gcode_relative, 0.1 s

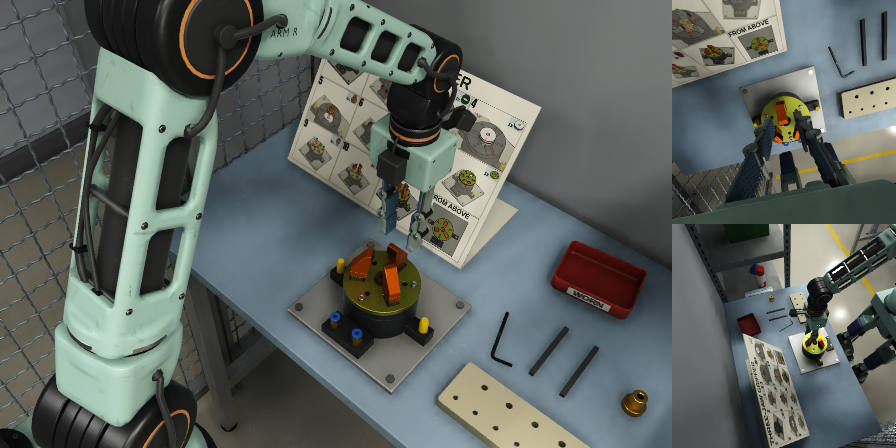R 493 24 182, 0 0 -100, -1 -100 0, 36. Base. Camera -28 -317 867, 50 45 -74, 67 -74 1

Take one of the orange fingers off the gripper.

G4 P0
